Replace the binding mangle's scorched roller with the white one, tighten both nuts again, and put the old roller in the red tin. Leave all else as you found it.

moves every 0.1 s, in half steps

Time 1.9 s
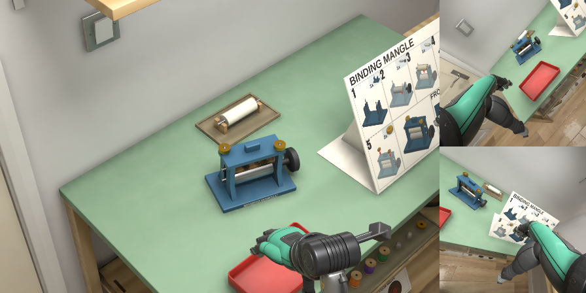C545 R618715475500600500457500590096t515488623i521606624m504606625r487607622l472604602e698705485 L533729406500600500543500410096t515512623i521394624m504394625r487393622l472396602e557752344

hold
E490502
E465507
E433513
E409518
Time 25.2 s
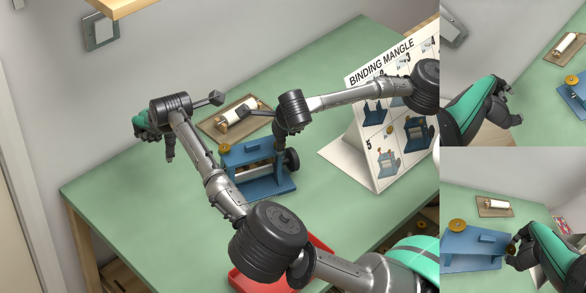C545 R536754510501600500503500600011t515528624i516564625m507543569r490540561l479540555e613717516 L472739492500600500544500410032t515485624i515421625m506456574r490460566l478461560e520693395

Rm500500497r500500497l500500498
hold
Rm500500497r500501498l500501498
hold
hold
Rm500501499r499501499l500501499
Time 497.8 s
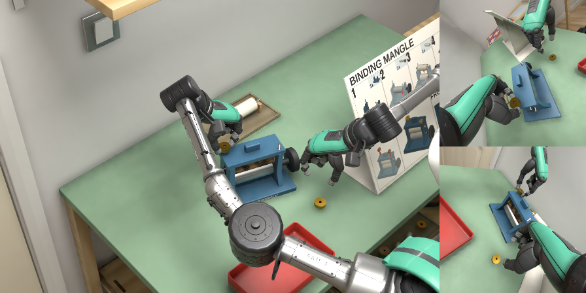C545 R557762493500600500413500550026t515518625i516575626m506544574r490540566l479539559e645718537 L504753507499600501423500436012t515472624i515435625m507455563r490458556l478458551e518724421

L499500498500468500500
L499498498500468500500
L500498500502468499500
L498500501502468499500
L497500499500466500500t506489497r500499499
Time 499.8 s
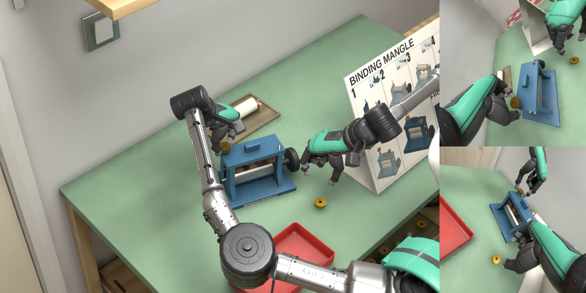C545 R557762493500600500413500550026t515518625i516575626m506544574r490540566l479539559e645718537 L504753507499600501446500416017t513475624i515431626m507456563r490458556l478459551e514726412

Li500499500m499501508r500502507l500502506
Lt501501500m499501507l501501505
Lt501501500m500500505r500500502l500500502
Lm500500502r500500502l500500502
Lm500499502r500500502
hold
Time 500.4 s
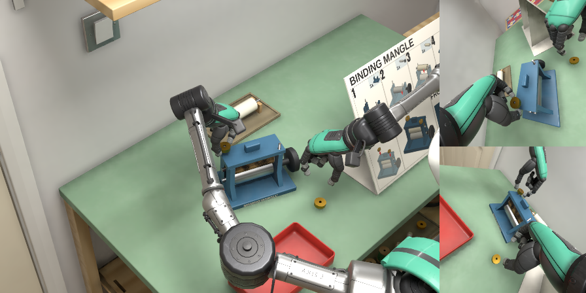C545 R557762493500600500413500550026t515518625i516575626m506544574r490540566l479539559e645718537 L504753507499600501446500416018t515476624i515430626m506457573r490460564l478460558e514726412

Lr500500502l501500501
Lm500500501l501500501
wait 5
L500500500500502500500
L501500497500504500500
hold
hold
hold
hold
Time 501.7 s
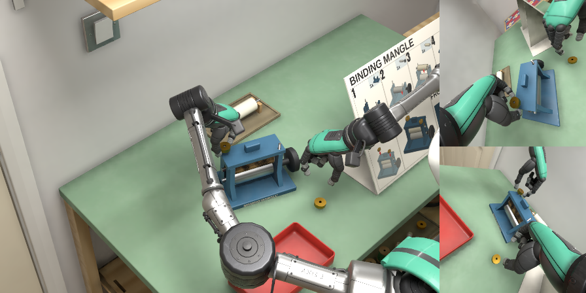C545 R557762493500600500413500550026t515518625i516575626m506544574r490540566l479539559e645718537 L504753507499600501444500417018t515476624i515430626m506457574r490460566l479460559e514726412

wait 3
Lt500497500i500505500
Lt500496500i500506500
Lt500496500i500506500
Lt500496500i500501499
Lt501494499i502509498
Lt502485496i503518495m500500497r500500497l500500498
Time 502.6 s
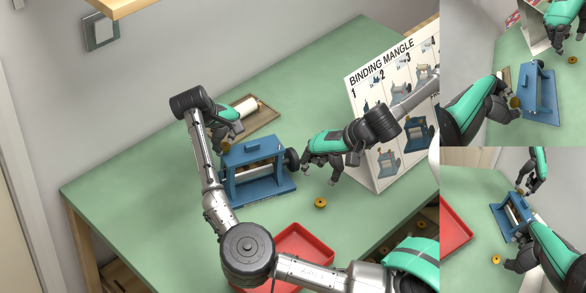C545 R557762493500600500413500550026t515518625i516575626m506544574r490540566l479539559e645718537 L504753507499600501444500417013t515472624i515433626m506457574r490460566l479460559e514726412

Lt502477492i504527491
Lt502477492i504527490m500500497r500500497l500500497
Lt502476492i505527490m500500497r500500497
Lm500500497l501499498
Lm500500497r500500497l501499498
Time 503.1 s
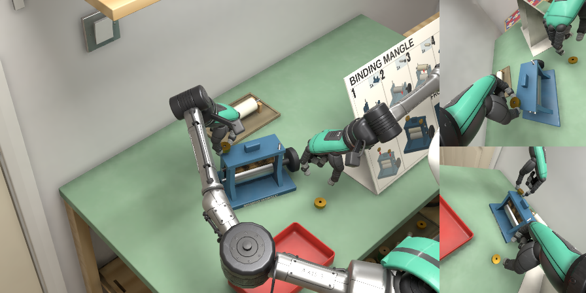C545 R557762493500600500413500550026t515518625i516575626m506544574r490540566l479539559e645718537 L504753507499600501444500417010t513471624i518436626m507457569r490460561l479460555e514726412

Lm500500497l500499498
Lm500500497r500499497l500500498
L500498500
Lm500500497r500499498l500499498
hold
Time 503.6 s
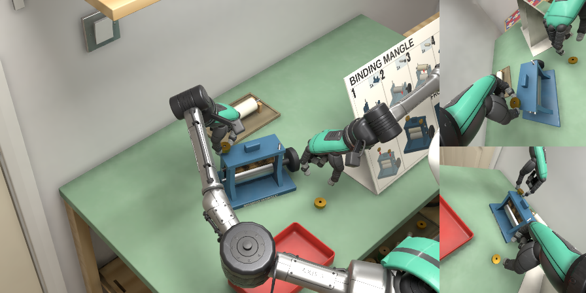C545 R557762493500600500413500550026t515518625i516575626m506544574r490540566l479539559e645718537 L504753507499600501444500417010t512471624i519436626m507457564r490459557l479459552e514726413

hold
Lm500499499r500499499
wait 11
L499498498500498500500
L501498497500488500500
L502498499500480500500
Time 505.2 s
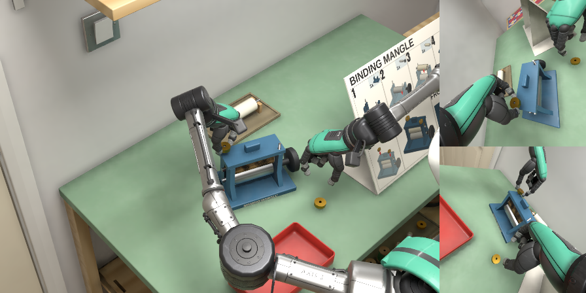C545 R557762493500600500413500550026t515518625i516575626m506544574r490540566l479539559e645718537 L504753507500600501449501414010t511471624i519436626m507456563r490458556l478458551e514726411

L500498500500478500500
L499498498500478500500
L499498498500478500500
L500498500500478500500
L502498499501478502500t508476492m500499500r499499499l500500499
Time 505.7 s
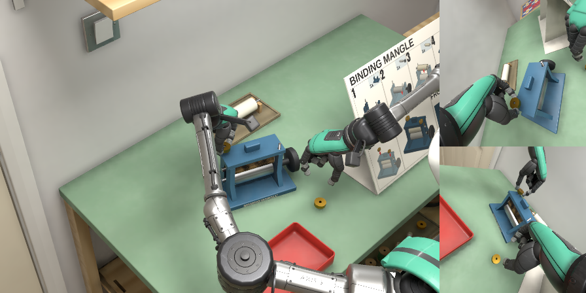C545 R557762493500600500413500550026t515518625i516575626m506544574r490540566l479539559e645718537 L504753507500600501467501406010t510471624i519437626m507456563r490458556l478458551e513726407

L502498499501478502500
L500498500500478500500
L500498500500478500500
L500498500500478500500
L502500499500478500500
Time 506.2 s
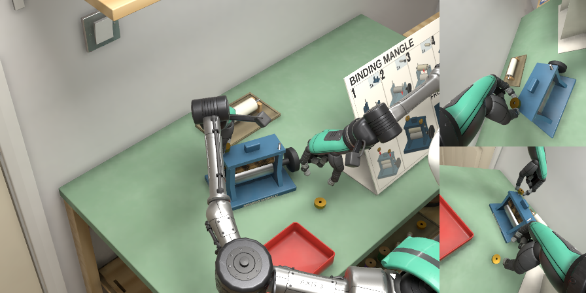C545 R557762493500600500413500550026t515518625i516575626m506544574r490540566l479539559e645718537 L504753507499600501487501401011t511471624i519437626m507455563r489457556l478458551e512726403

L502500499500478500500
L500498500500478500500
L500498500500478500500
L500498500500478500500
L502500499500478500500
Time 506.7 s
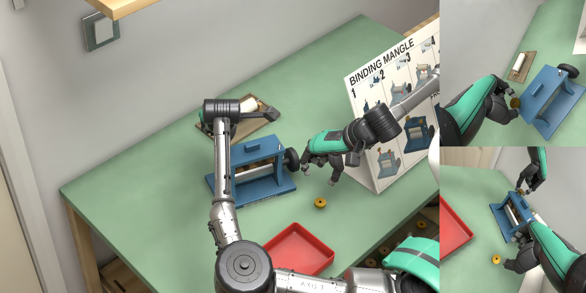C545 R557762493500600500413500550026t515518625i516575626m506544574r490540566l479539559e645718537 L504753507499600501507501400011t511472624i519437626m507455563r489457556l478458551e512725401

L502500499500478500500t509475491
L500498500500478500500
L500498500500478500500
L502498499500478500500
L502500499500478500500
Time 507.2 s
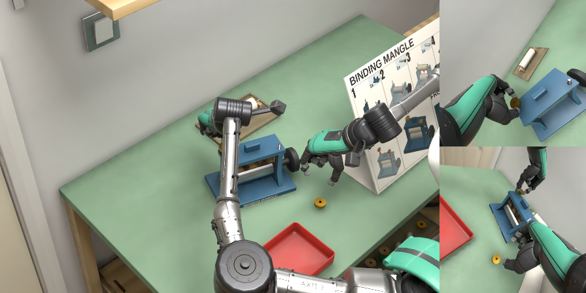C545 R557762493500600500413500550026t515518625i516575626m506544574r490540566l479539559e645718537 L504753507499600501528501404011t513472624i519437626m507455563r489457556l478458551e512724401

L502500499500478500500
L503498501500482500500
L503498501500490500500
Lt506476492
hold
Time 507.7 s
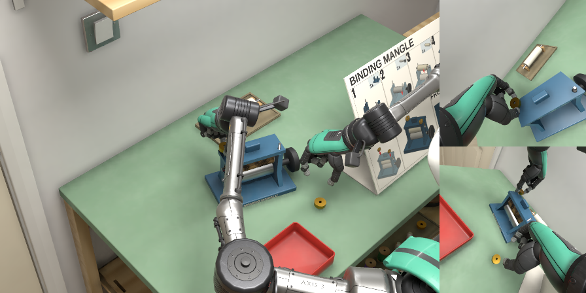C545 R557762493500600500413500550026t515518625i516575626m506544574r490540566l479539559e645718537 L504753507499600501538501407011t513472624i519437626m507455563r489457556l478458551e512723401

hold
L500498500500492500500
L500498500500468500500
L502500499500444500500
L502500499500434500500
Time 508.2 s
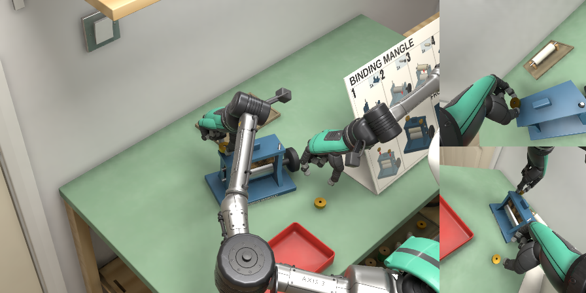C545 R557762493500600500413500550026t515518625i516575626m506544574r490540566l479539559e645718537 L504753507500600501562501421011t512471624i519437626m507455563r489457556l478458551e512722403

L501498502500432500500
L500498500500432500500
L502498499500432500500
L502498499500434500500
L501498502498434501500
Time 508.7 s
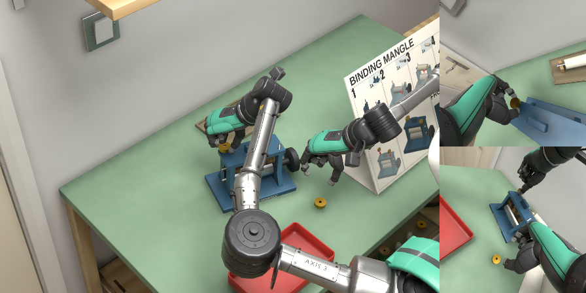C545 R557762493500600500413500550026t515518625i516575626m506544574r490540566l479539559e645718537 L504753507500600501595501470011t513471624i519437626m507455563r489457556l478458551e515720414

L501498502498436501500
L503498501500448500500
L502500499500462500500
L502500499500468500500
L502500499498468501500
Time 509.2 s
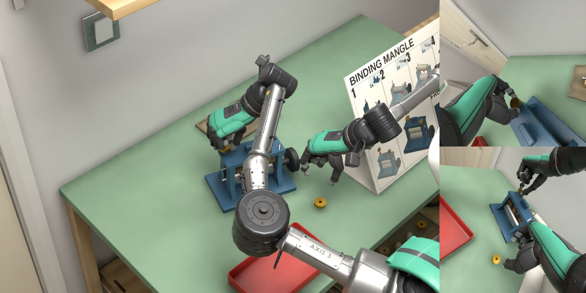C545 R557762493500600500413500550026t515518625i516575626m506544574r490540566l479539559e645718537 L504753507499600501599501511011t513471624i519437626m507455563r489457556l478458551e520719424

L500498500500468500500
L500498500500470500500
L502500499500466500500
L503500501500460500500
L501500502499456498500
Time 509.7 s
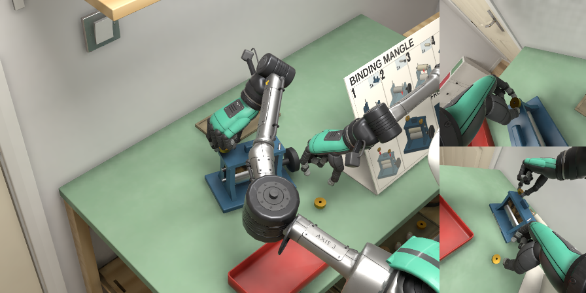C545 R557762493500600500413500550026t515518625i516575626m506544574r490540566l479539559e645718537 L504753507499600501592500539011t513471624i519437626m507455563r489457556l478458551e524718432

L500498500500456500500
L502498499500462500500
L500498500500478500500
L500498500
hold
hold
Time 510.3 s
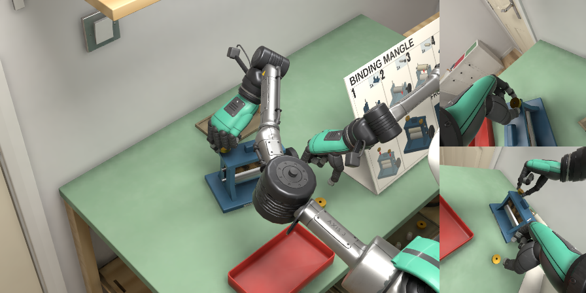C545 R557762493500600500413500550026t515518625i516575626m506544574r490540566l479539559e645718537 L504753507499600501579500561011t513471624i519437626m507455563r489457556l478458551e530712438

hold
hold
L502498499e503490501
L502496499
hold
L500498500e503492501
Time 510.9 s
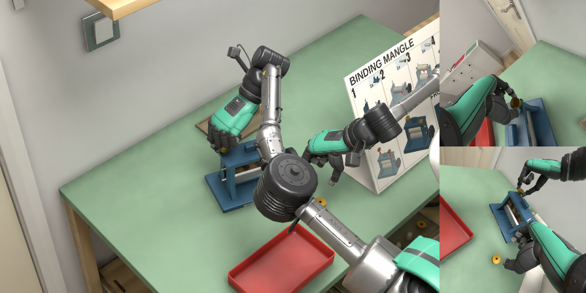C545 R557762493500600500413500550026t515518625i516575626m506544574r490540566l479539559e645718536 L504753507499600501579500561011t513472624i519437626m507455563r489457556l478458551e531710437

L501496502t505476492
hold
L502496499e503490501
L500494500
hold
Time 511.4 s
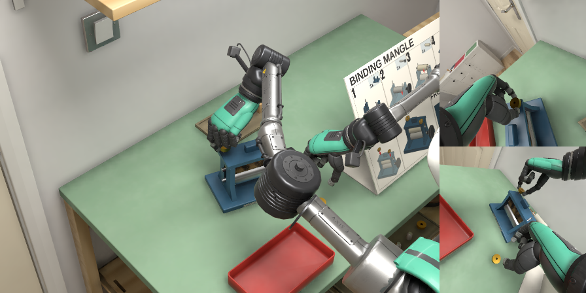C545 R557762493500600500413500550026t515518625i516575626m506544574r490540566l479539559e645718537 L504752507499600500579500561011t512471624i519437626m507455563r489457556l478458551e531708437

hold
L502498499
L502498499
hold
hold
